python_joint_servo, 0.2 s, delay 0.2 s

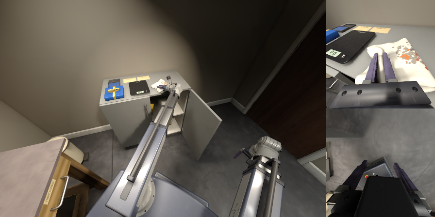R joints 14 14 16 0 -90 18, 466 -276 674, 0 0 -100, -53 -85 0, 80. L joints 8 121 122 -66 -64 -101, 763 470 825, 32 87 -37, 94 -35 0, 15. Torso joints 423. Camera 32 38 1377, 63 33 -70, 47 -88 0
right.servo_j([0.248, 0.014, 0.016, -0.002, -1.575, 0.311])
right.gripper.move(0.080)
left.servo_j([0.144, 0.121, 0.122, -1.150, -1.112, -1.765])
left.gripper.move(0.015)
torso.move(0.423)

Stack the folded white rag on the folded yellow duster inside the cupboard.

left.servo_j([0.120, 0.122, 0.123, -1.317, -1.112, -1.683])
left.gripper.move(0.009)
